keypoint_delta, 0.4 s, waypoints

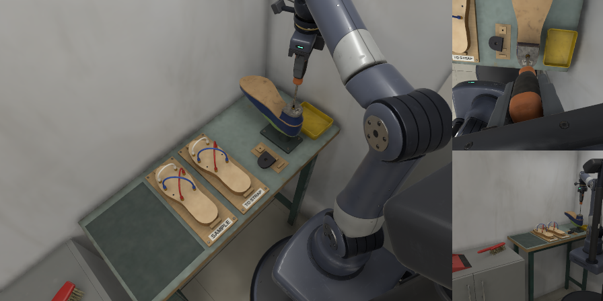R 152 555 616, -1 100 1, 42 0 91, 29. Base. Camera 884, -6 83 55, 100 7 0

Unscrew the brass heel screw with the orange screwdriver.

R499504501519499524483499474
